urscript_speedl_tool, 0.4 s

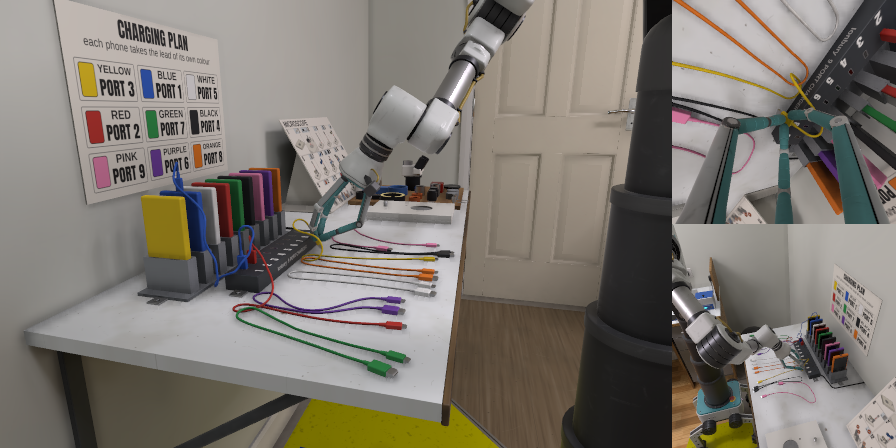R -35 249 874, -50 84 22, -81 -54 21, 7, tips 0 -4 198, 13 6 200, -10 6 199. Base. Camera 286, 0 25 97, 100 2 0

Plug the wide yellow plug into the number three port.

speedl(in_tool([-0.004, 0.012, 0.015, -0.59, 0.08, 0.10]), a=5)
rq_move(255)
set_thumb([0.000, 0.000, 0.000])
set_index([-0.011, -0.002, -0.001])
set_middle([0.003, -0.002, 0.000])
set_base([0.000, 0.000, 0.000])
